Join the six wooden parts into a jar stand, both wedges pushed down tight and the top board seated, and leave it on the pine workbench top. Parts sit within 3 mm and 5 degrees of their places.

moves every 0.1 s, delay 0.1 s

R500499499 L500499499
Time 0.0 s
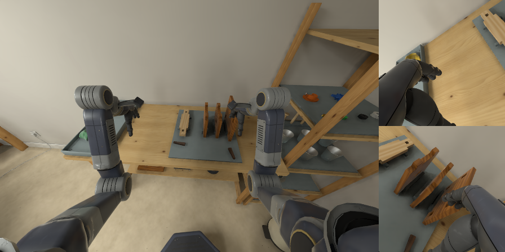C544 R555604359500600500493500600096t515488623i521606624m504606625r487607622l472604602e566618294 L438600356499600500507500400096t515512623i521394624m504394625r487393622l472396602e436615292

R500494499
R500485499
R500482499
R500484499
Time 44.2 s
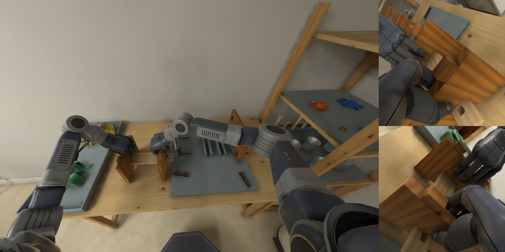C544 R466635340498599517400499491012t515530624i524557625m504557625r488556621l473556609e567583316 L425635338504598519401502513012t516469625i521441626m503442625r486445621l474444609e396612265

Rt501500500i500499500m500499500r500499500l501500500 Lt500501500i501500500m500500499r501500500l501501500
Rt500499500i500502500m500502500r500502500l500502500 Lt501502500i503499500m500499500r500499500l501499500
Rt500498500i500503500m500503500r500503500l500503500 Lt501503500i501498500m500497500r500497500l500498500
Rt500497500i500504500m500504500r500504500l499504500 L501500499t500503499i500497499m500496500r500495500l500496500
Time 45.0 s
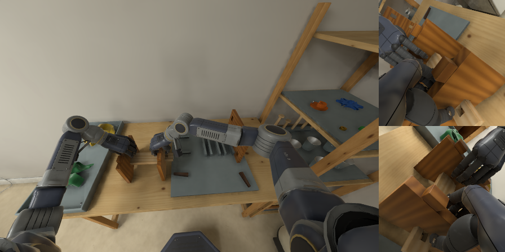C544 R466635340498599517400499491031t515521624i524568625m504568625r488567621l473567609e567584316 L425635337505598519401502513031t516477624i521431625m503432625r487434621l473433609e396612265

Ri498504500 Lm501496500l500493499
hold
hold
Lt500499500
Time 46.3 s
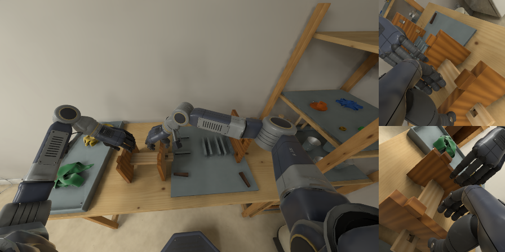C544 R466621340497599517400499491046t515517625i521577625m504577625r488577622l473580609e568576317 L425621337504598519401502513046t515484624i521422626m504422625r488422621l472420609e390603267

R501484499 L501484499e493486503
R501493499 L501493499
hold
hold
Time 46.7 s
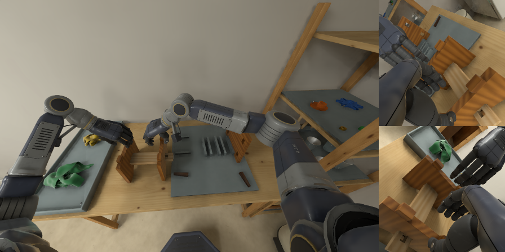C544 R466614340498599517400499491046t515517625i521577625m504577625r488577622l473580609e568572318 L425613337504598519401502513046t515484624i521423626m504422625r488422621l472420609e386597268

hold
Lt500501500i500498500m500501500
Lt500507501i499491501m500509497r500506498l500501500
Lt500517501i497481501m501526480r500522488l502516497
Lt500524499i496478499m501532460r502534468l506536482
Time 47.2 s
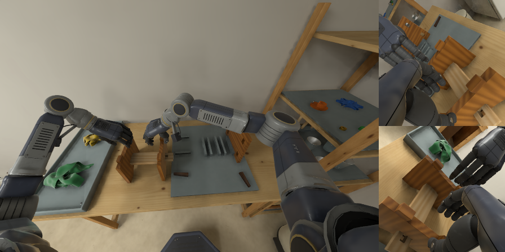C544 R466614340498599517400499491046t515517625i521577625m504577625r488577622l473580609e568572318 L425614337505598519401502513050t515488625i520417626m504429623r488426620l472421609e386597268

Lt500521498i496482497m501520460r502528455l506537464
Lt500513498m500508475r502514463l504522459
Lm501502490l501506471
Lm501501494
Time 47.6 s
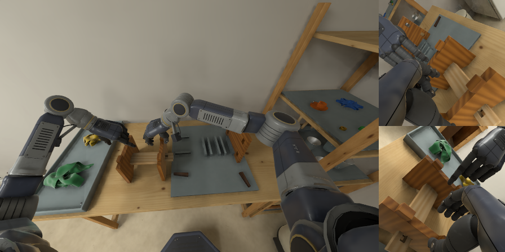C544 R466614340498599517400499491046t515517625i521577625m504577625r488577622l473580609e568572318 L425614337505598519401502513071t515511623i516395624m505456580r490460573l479462569e386597268

Lr500500498
R507498500500501501500 L507499502500497500500t500488501i500508501r500500496l500499498
R518494501500503503500 L518500508500491500500t500484501i500511501m500500499l500499498
R528492502500505504500 L528501511500487500500t500486501i500513501
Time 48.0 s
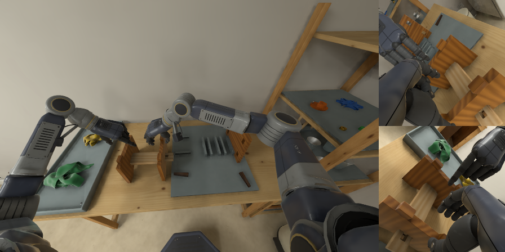C544 R470613340496598517400497493046t515517625i521577625m504577625r488577622l473580609e572573317 L429614339504598519400502507057t515502624i515403625m506457575r490460567l478461560e388598269

R533492503500506505500 L534501510500485500500t500488500i500513500
R535493503500507506500e535506485 L536500508500483499500t500487500i500513500e507506505
R536492502499507506500e536506482 L535500506500482499500t500487500i500512500e506505504
R537492502499507506500e535509479 L535499503500482499500t500489500i500512500
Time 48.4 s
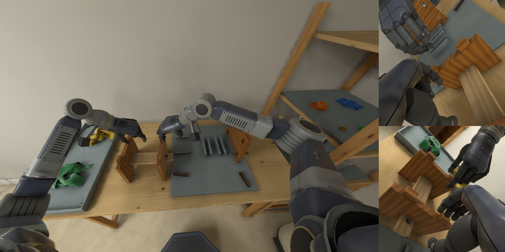C544 R482610342490598517401490502046t515517625i521577625m504577625r488577622l473580609e583575312 L441614343500598519401503485036t515488625i516417625m506457575r490460566l478461560e389600271

R538492503500508506500e534511476 L534498501500482499500t500491500i500511500
R539492502500508506500e532511474 L533498500500482500500t500499500i500504500
R540492502499507506500e530511472 L533499499500483500500t501487497i501514497m500500497r500499498l501500498
R540492503499507506500e526512471 L533499499500483499500t500497500i499502500m500499500r500499500l501500500
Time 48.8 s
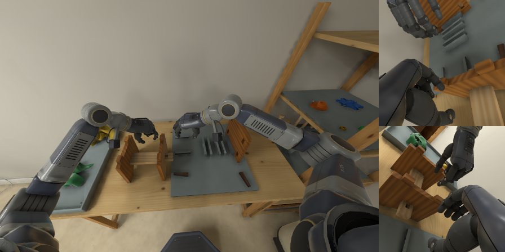C544 R501606343482596519403479515046t515517625i521577625m504577625r488577622l473580609e602580297 L458614344494598517410503456019t515478624i516430625m506457574r490460566l479461559e393602275

R539491504500507506500e523512470 L532500498500482499500t501490498i501511498m500500499r500500499l500500499
R537491503500507506500e519512470 L530503496499482499500t499503501i499496501m500500502r500500501l500500501
R537491503499508506500e516511471 L528505495499482499500m500500501
R537491503499508506500e514511472 L525508493500482500500t499505501i499494501
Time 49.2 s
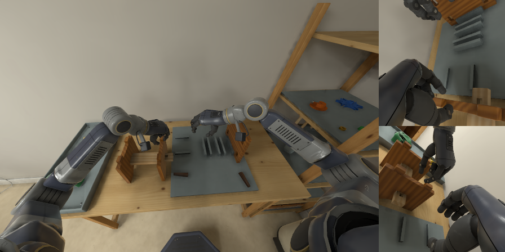C544 R516603345475595521408470525046t515517625i521577625m504577625r488577622l473580609e610585287 L470616343491599514424503435012t515473624i516434625m506457574r490460566l479461559e397602280

R537491503499507506500e512511473 L522511491500482500500
R537492503500507506500e510510474 L520514489500482499500
R537492503500508506500 L517517488500482499500
R536492502499508506500 L514520486500482500500
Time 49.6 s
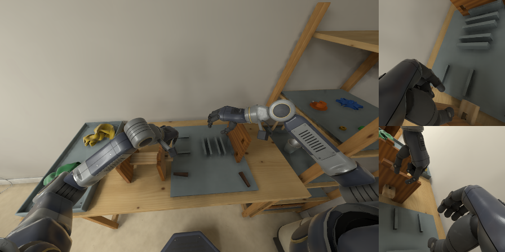C544 R534598347468592524416461537046t515517625i521577625m504577625r488577622l473580609e616591270 L481622338488599511448503415018t515476624i515431625m506456574r490460566l479461559e406606286

R535491503499507506500 L512523484500482500500
R533491503500506505500e503504483 L510525483499482500500
R529493502500506504500 L507527481499483500500
R526494502499506504500 L505527481500484499500
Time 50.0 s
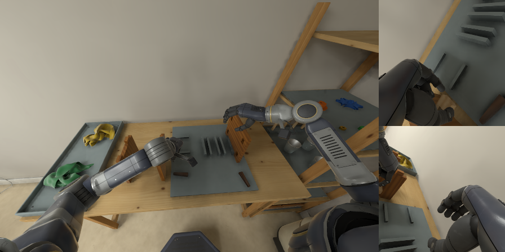C544 R549595349463589527424454545046t515517625i521577625m504577625r488577622l473580609e617595262 L485633331486599506473502404018t515476624i515431625m506456574r490460566l479461559e414614284

R524494502500505504500 L504524483500486499500
R522494502500505504500 L503519487500489500500
R517495501500504503500 L502515490500491500500
R511497500e502497496 L501510494499494500500
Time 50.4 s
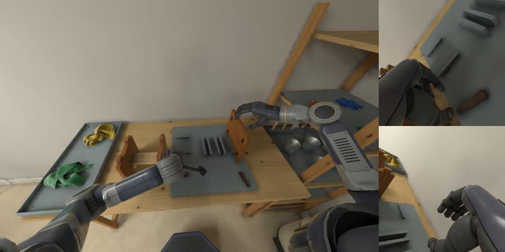C544 R558593350460587530430450551046t515517625i521577625m504577625r488577622l473580609e617597258 L487642326486599504489503401018t515476624i515431625m506456574r490460566l479461559e418619281

R504498499500501500500 L500504497
hold
R498499499500500500500
hold
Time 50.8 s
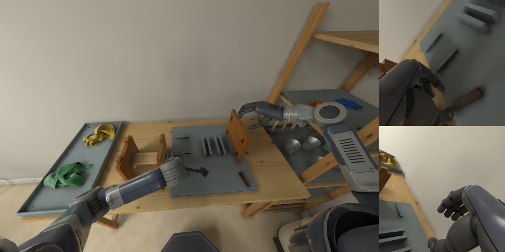C544 R560593350460586530431449552046t515517625i521577625m504577625r488577622l473580609e617596257 L487644325486599503493502400018t515476624i515431625m506456574r490460566l479461559e420620280

hold
L499499499
R498499499 L498499499
R497499499
L498500499
hold
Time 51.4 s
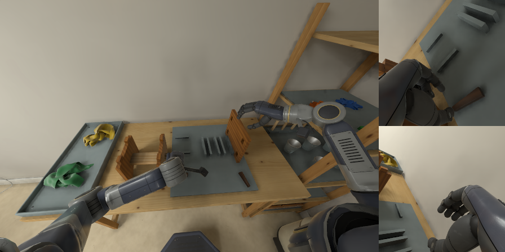C544 R560593350459586530431449551046t515517625i521577625m504577625r488577622l473580609e617596257 L487643325486599503493502400018t515476624i515431625m506456574r490460566l479461559e419620280

hold
L499510499501500500500e496501497
L498520499e494503491
L497523499e494505488
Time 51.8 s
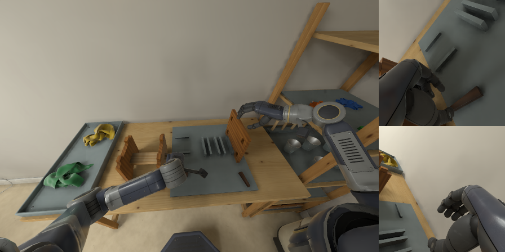C544 R560593350459586530431449551046t515517625i521577625m504577625r488577622l473580609e617596257 L486647325486599503493502400018t515476624i515431625m506456574r490460566l479461559e419620279

L496523499501500500500e495506488
L497521499e495505489
L498516499e497503492
L499509499
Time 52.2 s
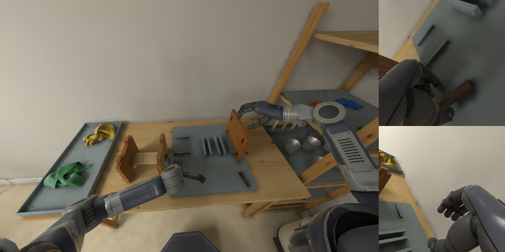C544 R560593350459586530431449551046t515517625i521577625m504577625r488577622l473580609e617596257 L486657325485599504493503400018t515476624i515431625m506456574r490460566l479461559e416623273

hold
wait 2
L499502499t501495500i500504500
L500503498
Li500504500
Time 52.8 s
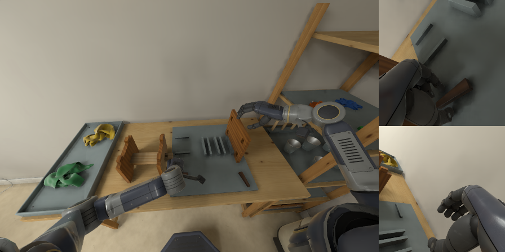C544 R560593350459586530431449551046t515517625i521577625m504577625r488577622l473580609e617596258 L486658325486599504493503400017t514476624i515431625m506456574r490460566l479461559e416623274

Lt502495500i500504500
L499502500i500504500
Lt502495500i500504500
L499501500t502494500i500504500
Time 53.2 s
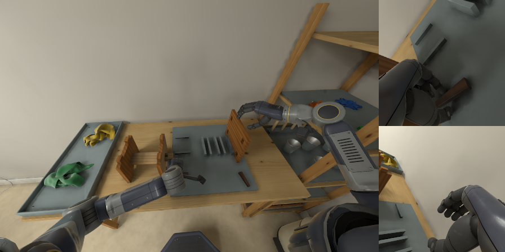C544 R560593350459586530431449551046t515517625i521577625m504577625r488577622l473580609e617596258 L486658325486599504493503400012t513474624i515437625m506456574r490460566l479461559e417623274

L498501500i500504500
Lt502493500i501505500
L499500500t502493499i501505500
L499497500t502492499i501505500
